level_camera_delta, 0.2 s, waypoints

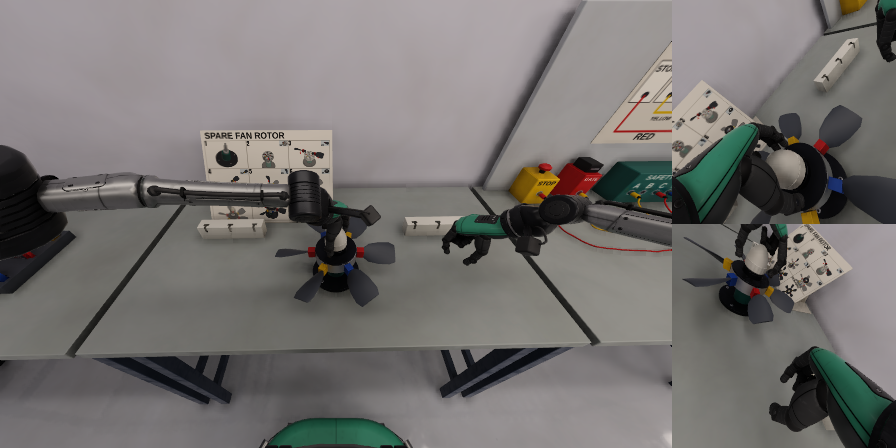R 299 434 350, 0 100 -1, -71 1 70, 20, tips 15 23 124, 16 71 126, 6 44 74, -10 40 66, -21 39 60. L 0 399 371, 0 100 0, -32 0 -95, 70, tips 15 -4 124, 24 -89 125, 6 -89 126, -10 -41 66, -21 -39 59. Base. Head 0 39. Camera 536, 0 69 73, 100 0 0

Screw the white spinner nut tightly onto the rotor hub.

R500500500t500500499i500500499m500500500r500500500l500500500 L500500500500480500499t500500500i500500500m500500500r500500500l501500499 B500500500
